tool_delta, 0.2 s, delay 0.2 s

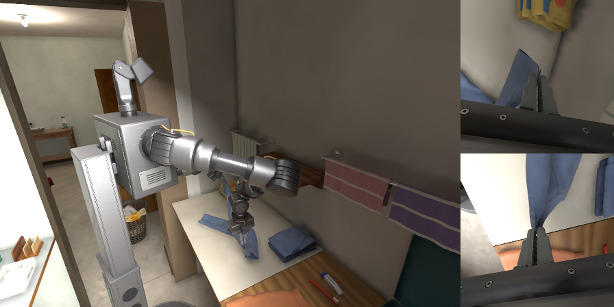R 21 700 826, 6 99 8, 89 -9 45, 3. L -71 647 1336, 47 81 35, 73 -58 36, 4. Base. Camera 874, -2 33 94, 100 5 0

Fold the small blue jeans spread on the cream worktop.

R492460520503499495502 L483483499503500500502 B500500500
